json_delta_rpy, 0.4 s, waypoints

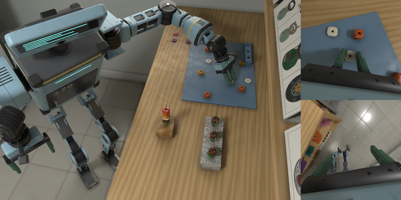R 432 -291 243, 0 0 -100, 0 -100 0, 110. L 499 670 29, 56 9 -82, 15 -99 0, 32. Base. Camera 1048 -246 1055, -53 38 -76, 62 78 -4

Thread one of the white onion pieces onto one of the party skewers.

{"right": {"position": {"x": -0.1, "y": -0.1, "z": 0.1}}, "left": {"position": {"x": 9.0, "y": -18.1, "z": 65.6}, "rotation": {"roll": 0.0, "pitch": -0.1, "yaw": 1.6}, "grip": 0.21}, "base": {"forward": 0.0, "left": 0.1, "turn_left": 0.0}}
